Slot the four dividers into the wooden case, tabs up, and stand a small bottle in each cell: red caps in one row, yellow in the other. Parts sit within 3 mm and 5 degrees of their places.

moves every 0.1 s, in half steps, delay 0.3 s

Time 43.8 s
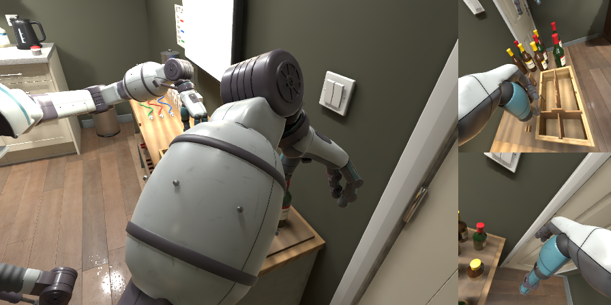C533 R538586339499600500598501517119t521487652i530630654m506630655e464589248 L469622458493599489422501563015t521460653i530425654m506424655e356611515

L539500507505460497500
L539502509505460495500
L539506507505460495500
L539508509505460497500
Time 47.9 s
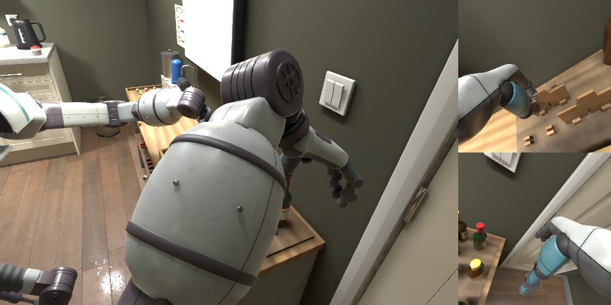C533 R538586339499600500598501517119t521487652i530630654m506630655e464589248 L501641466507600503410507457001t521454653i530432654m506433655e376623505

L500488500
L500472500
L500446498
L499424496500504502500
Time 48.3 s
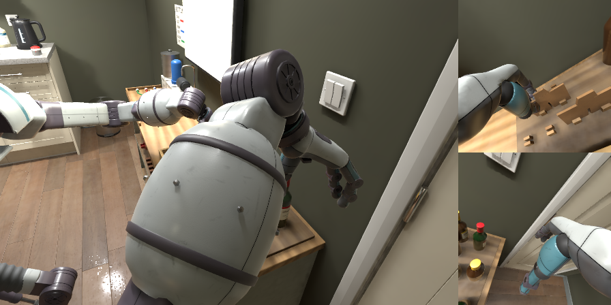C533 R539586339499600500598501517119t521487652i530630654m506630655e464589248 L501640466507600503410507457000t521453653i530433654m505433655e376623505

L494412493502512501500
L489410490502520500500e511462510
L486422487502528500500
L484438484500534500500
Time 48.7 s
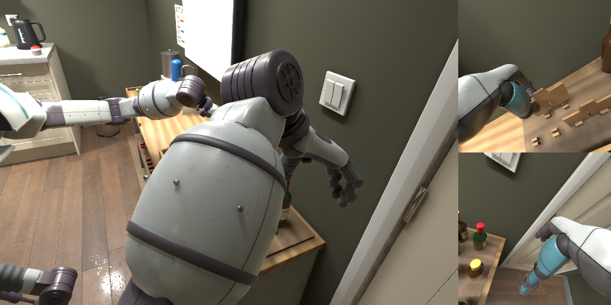C533 R539586339499600500598501517119t521487652i530630654m506630655e464589248 L501629465506600503409507459000t522453653i530433654m505433655e379620505

L484454484500536500500
L482462484500538500500
L481470482500538500500
L479474481500538500500
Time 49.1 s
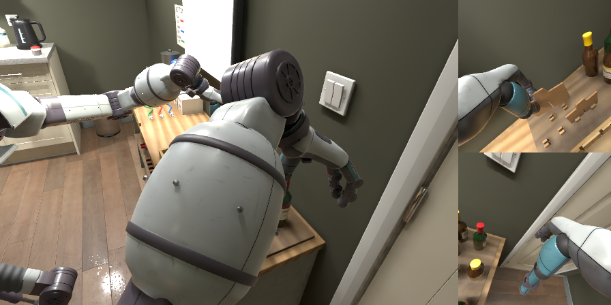C533 R538586339499600500598501517119t521487652i530630654m506630655e464589248 L497612462508600503402508483000t522453653i530433654m505433655e379612508

L476478479500538500500
L474482480500538502500
L472484480500538502500
L470486479500538500500
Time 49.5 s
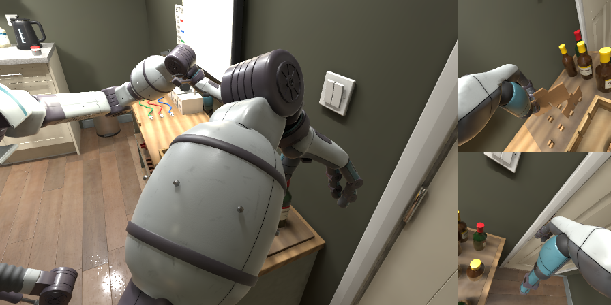C533 R539586339499600500598501517119t521487652i530630654m506630655e464589248 L493606457509600502401508511000t522453653i530433654m505433655e377610510

L469490477500538500500
L467492477500538500500e487494505
L468496479500538502500e489494505
L468498479500538502500
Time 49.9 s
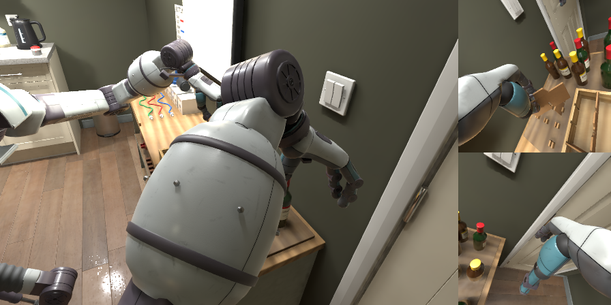C533 R539586339499600500598501517119t521487652i530630654m506630655e464589248 L488603453509600501407508535000t522453653i530433654m505433655e375609511

L468502479500538502500
L468506479500538502500
L467510482500538502500
L467514482502538501500
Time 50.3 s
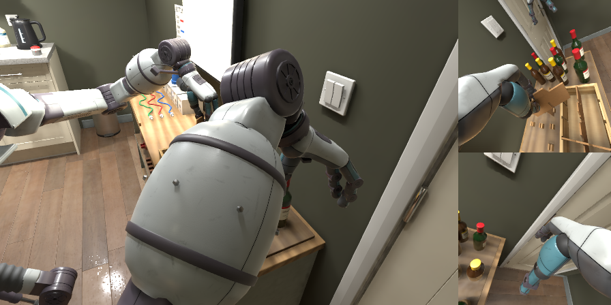C533 R538586339499600500598501517119t521487652i530630654m506630655e464589248 L480602448510600500422508562000t522453653i530433654m505433655e372609512

L469520483502536501500
L471524484500534502500
L476532485500530502500
L481538488500524502500m501505497
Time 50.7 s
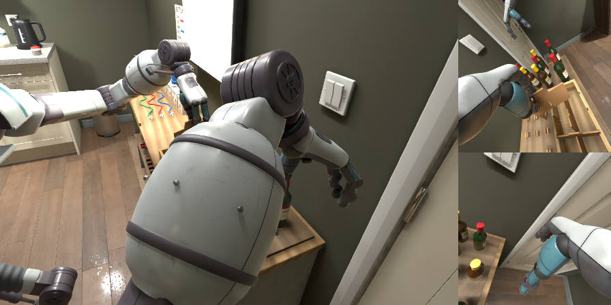C533 R538586339499600500598501517119t521487652i530630654m506630655e464589248 L473604444510600499442506581000t522453653i530433654m505433655e371611511

L488542495500514502500
L496540499
L498532499
L500520500i499506498m500503498
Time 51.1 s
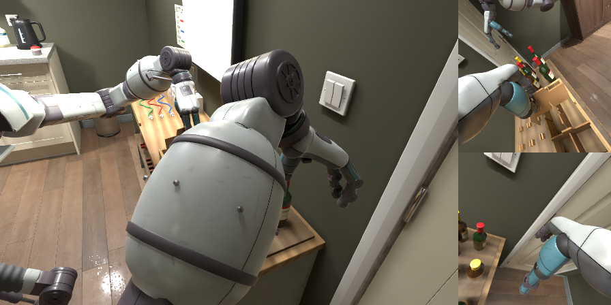C533 R539586339499600500598501517119t521487652i530630654m506630655e464589248 L469612442509600498457506590000t522453653i530433654m506434654e369614511

L500510500
hold
hold
hold
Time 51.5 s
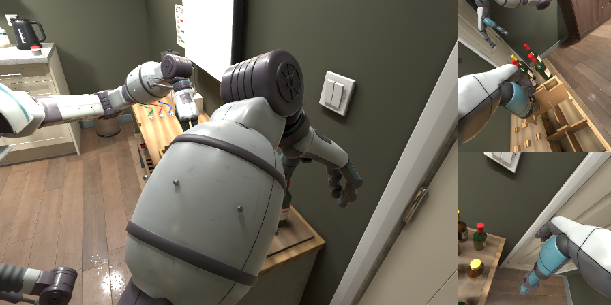C533 R538586339499600500598501517119t521487652i530630654m506630655e464589248 L468616442509600498457506590000t522453653i530432654m506434654e367615511

hold
L500500502500502500500
L500502502498502500500
L502502500498502500500
L500504500499504502500
L500504502
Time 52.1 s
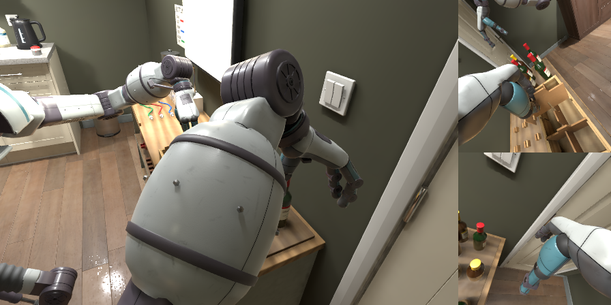C533 R538586339499600500598501517119t521487652i530630654m506630655e464589248 L468617442509600498458506590000t522453653i529433654m506434654e367615511

L502504501500504502500
L502504501
L500504502499502502500
L500504502499502502500
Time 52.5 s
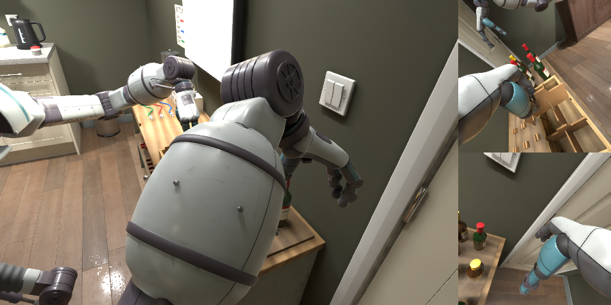C533 R538586339499600500598501517119t521487652i530630654m506630655e464589248 L469618442507600497460506591000t522453653i529433654m506434654e368616511

L500504502498504500500
hold
L500502500500504502500
L500504500
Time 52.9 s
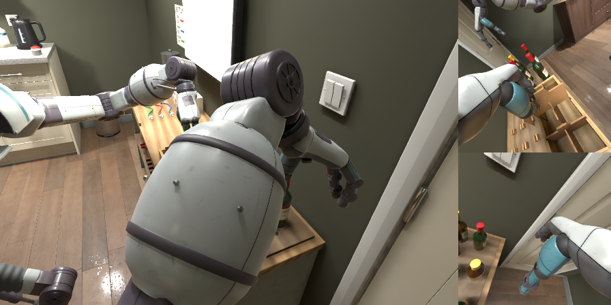C533 R538586339499600500598501517119t521487652i530630654m506630655e464589248 L469618442506600496461506592000t522453653i529433654m506434654e369617510

L502508500
L500510500t500491498m500503500
L498510500
L498510500
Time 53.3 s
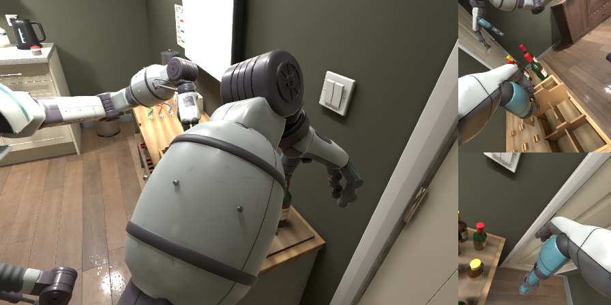C533 R539586339499600500598501517119t521487652i530630654m506630655e464589248 L469620442505600496463506593000t522453653i529433654m506434654e369617510

L498508499
L498508499498500500500
L500508500
L502510501499500502500
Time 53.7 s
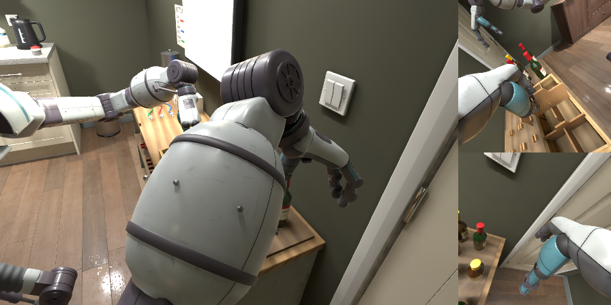C533 R538586339499600500598501517119t521487652i530630654m506630655e464589248 L469621442505600496463506593000t521453653i529432654m506433655e369618510

L504510501497500505500
L504508501497500505500
L502504501
hold
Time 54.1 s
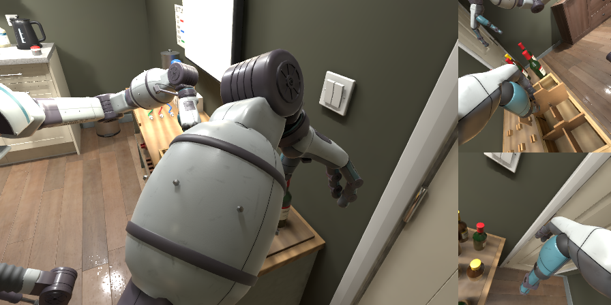C533 R538586339499600500598501517119t521487652i530630654m506630655e464589248 L469623442504600494463507593000t521453653i529432654m506433655e368619510

hold
L502512501499500504500
L505526503500498506500e500502500
L505542503499498504500
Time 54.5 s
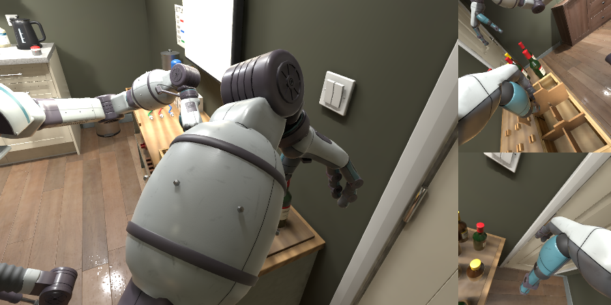C533 R538586339499600500598501517119t521487652i530630654m506630655e464589248 L469624442503600493463507593000t521453653i529432654m506433655e369619509

L502552501m500504498
L500552502
L500546500
L500532500500500500500
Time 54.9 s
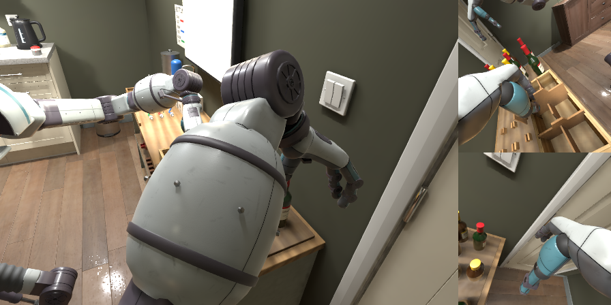C533 R539586339499600500598501517119t521487652i530630654m506630655e464589248 L470631443500600493462506592000t521453653i529432654m506433655e368620509

L500522500t500493497i500505498m501503498
L500510500t500498499i500502499m500501499
L500506500t500501500i500499500m500499500
hold
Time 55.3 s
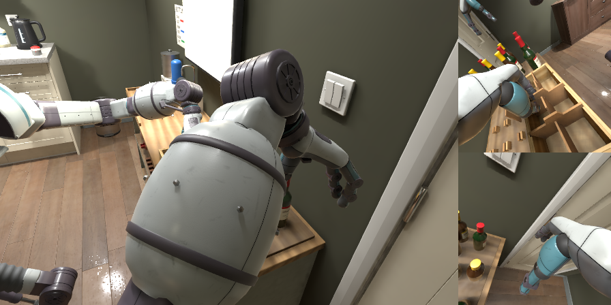C533 R539586339499600500598501517119t521487652i530630654m506630655e464589248 L470639443500600492462507592000t521453653i529432654m506434654e365623509

Lt500501500i500499500m500499500
Lt500501500i500499500m500499500
Lt500503500i500497500m500496500
Lt500506500i500493500m500492500
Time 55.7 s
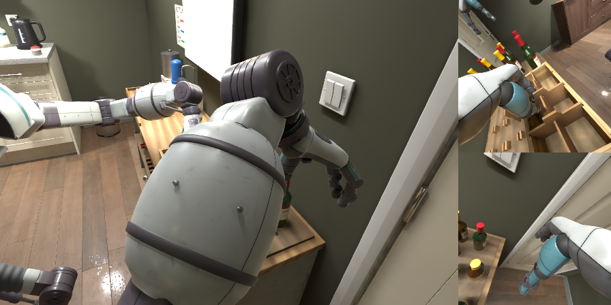C533 R539586339499600500598501517119t521487652i530630654m506630655e464589248 L470640443500600493462507592003t521454653i529431654m505432655e365624509

Lt500505500i500494500
Lt500503500i500497500
hold
hold
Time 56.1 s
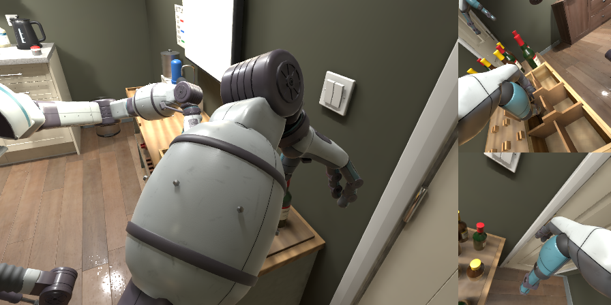C533 R538586339499600500598501517119t521487652i530630654m506630655e464589248 L470640443500600493462507592014t521459653i529425654m505425654e365624509

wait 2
L500488500
L500474500
L500458500
L500452500
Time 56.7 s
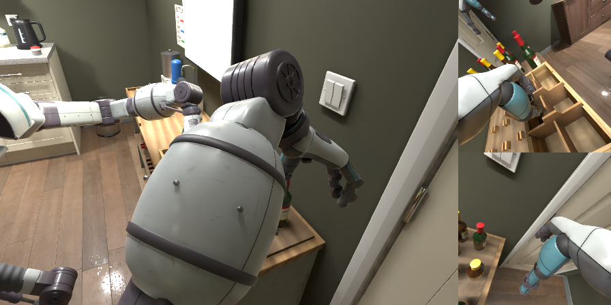C533 R539586339499600500598501517119t521487652i530630654m506630655e464589248 L470639443500600493462507592015t521460653i529425654m505424655e365623509

L500462500500498500500
L500476500500494500500
L502482500500486500500
L502482501500476500500
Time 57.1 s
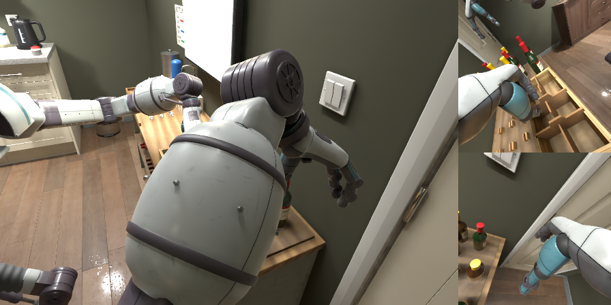C533 R538586339499600500598501517119t521487652i530630654m506630655e464589248 L470631443500600493462507592015t521460653i529425654m505424655e368621509

L504482501500468500500
L508482500500464500500e479478514
L514482499500462498500
L518482500501462498500
